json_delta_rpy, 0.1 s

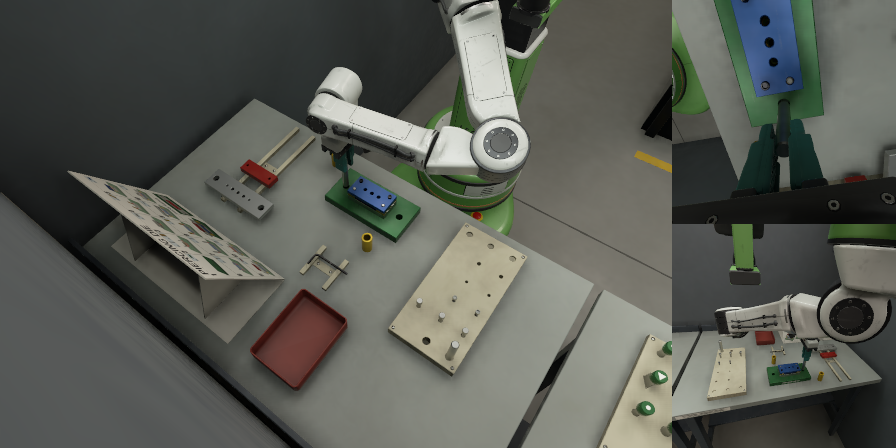R 601 -80 119, 0 0 -100, 100 0 0, 15. Base. Camera 1148 389 993, -39 -37 -85, -61 79 -6

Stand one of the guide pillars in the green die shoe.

{"arm": {"position": {"x": 0.1, "y": -0.2, "z": -1.7}, "grip": 0.07}}
